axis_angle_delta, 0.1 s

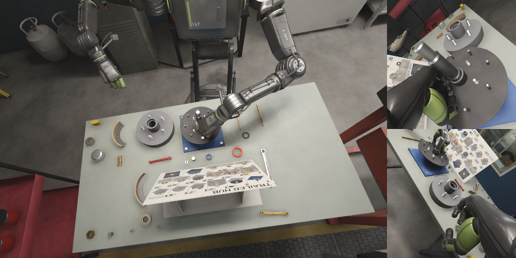R 321 -403 1013, 1 -1 -100, 77 64 0, 15, tips 17 26 106, 17 68 108, 6 44 74, -10 40 66, -21 39 60. L 500 17 921, -2 0 -100, -38 93 1, 2, tips 18 -34 106, 19 -58 106, 7 -44 67, -10 -40 60, -21 -39 54. Base. Camera 857 76 1761, -39 -14 -91, -9 99 -11

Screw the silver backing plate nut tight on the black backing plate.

right position: 0.0 0.0 0.0; gripper: 1.4; thumb: 0.0 0.0 0.0; index: 0.0 0.0 0.0; middle: 0.0 0.0 0.0; ring: 0.0 0.0 0.0; little: -0.1 0.0 -0.1
left position: 0.1 -0.1 0.1; rotation: -0.07 0.01 1.00 6.0; gripper: 0.4; thumb: -0.1 0.2 0.0; index: 0.0 -0.3 0.0; middle: 0.0 0.0 0.2; ring: 0.0 0.0 0.1; little: 0.0 0.0 0.1
base: 0.0 0.0 0.0
